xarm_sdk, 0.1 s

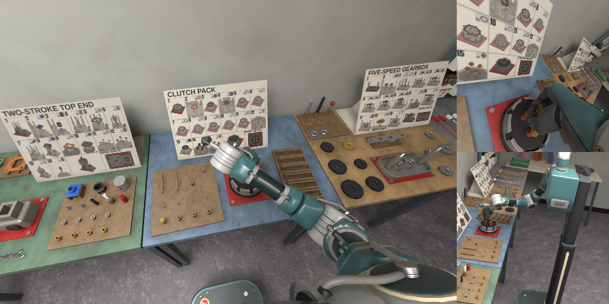R 505 -143 903, 2 0 -100, 62 -79 1, 1, tips 13 36 124, 16 58 125, 7 45 63, -10 43 56, -22 42 51. Base. Head -11 53. Camera 126 -16 1527, 59 -11 -80, -19 -98 0
arm.set_servo_cartesian([504.7, -142.7, 903.1, 179.5, -0.7, 38.1])
arm.set_gripper_position(8)
arm.move_thumb(13.3, 35.6, 124.3)
arm.move_index(16.2, 57.6, 124.9)
arm.move_middle(6.5, 45.3, 62.9)
arm.move_ring(-10.0, 43.2, 55.7)
arm.move_little(-21.8, 41.8, 51.2)
base.move(0.0, 0.0, 0.0)
head.move(-11.0, 53.0)

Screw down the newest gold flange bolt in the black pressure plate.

arm.set_servo_cartesian([504.4, -143.7, 903.6, 179.6, 0.0, 39.1])
arm.set_gripper_position(0)
arm.move_thumb(17.3, 45.6, 121.3)
arm.move_index(17.2, 50.6, 122.9)
arm.move_middle(6.5, 45.4, 62.9)
arm.move_ring(-10.1, 43.5, 55.5)
arm.move_little(-21.4, 41.7, 51.1)
base.move(0.0, -0.1, 0.0)
